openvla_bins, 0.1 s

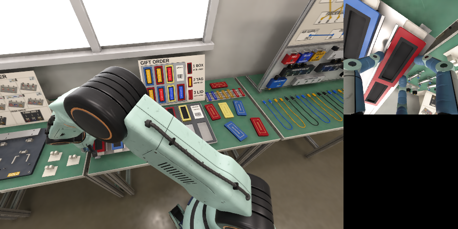R -383 127 697, -7 27 96, -98 15 -12, 62, tips 0 -45 147, 29 22 146, -29 22 145. Base. Head -34 51. Camera 1525, 0 -63 -77

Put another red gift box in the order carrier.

128 128 128 128 128 128 83 128 130 128 124 126 127 132 126 127 128 128 128 128 128
